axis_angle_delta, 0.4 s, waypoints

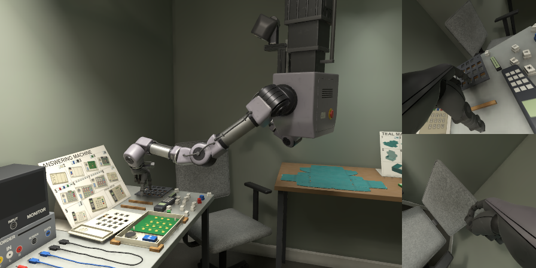R 593 -426 259, 0 0 -100, 100 0 0, 0, tips 33 78 94, 26 110 121, 5 40 64, -11 37 59, -27 36 54. L 617 389 69, 0 0 -100, -59 81 -1, 63, tips 15 7 124, 25 -99 126, 5 -44 74, -11 -40 66, -27 -38 59. Base. Camera -521 1279 543, 65 -75 -14, -75 -66 -1

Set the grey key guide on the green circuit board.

right position: -0.1 0.1 -0.1; rotation: -0.49 0.87 -0.01 0.2; thumb: 0.0 0.0 0.0; index: 0.0 0.0 0.0; middle: 0.0 0.0 0.0; ring: 0.0 0.0 0.0; little: 0.0 0.0 0.0
left position: -0.1 0.1 0.0; rotation: 0.39 -0.84 0.39 0.1; gripper: 6.3; thumb: 0.0 -0.1 0.0; index: 0.0 0.1 0.0; middle: 0.0 0.0 0.0; ring: 0.0 0.0 0.0; little: 0.0 0.0 0.0
base: 2.9 -3.2 -8.2
